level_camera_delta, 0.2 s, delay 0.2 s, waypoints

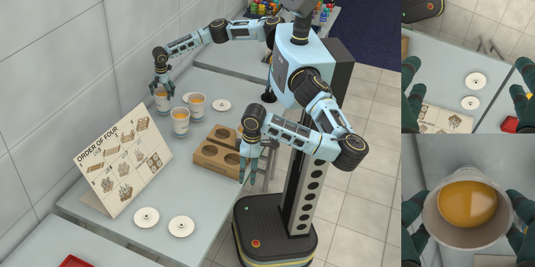R -188 1196 1669, -1 100 -1, 89 0 -46, 77, tips 19 -47 132, 19 47 132, -19 46 132, -19 -48 132. L 165 989 951, 0 100 0, -13 0 -99, 104, tips 19 60 131, 19 -60 131, -19 -60 131, -19 60 131. Base. Camera 1325, 0 66 75, 100 0 0

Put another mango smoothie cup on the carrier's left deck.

R500500501501500500495t500502500i500497499m500498500r500502500 L500500500501500499499i500500500m500500499r500500500 B500500500
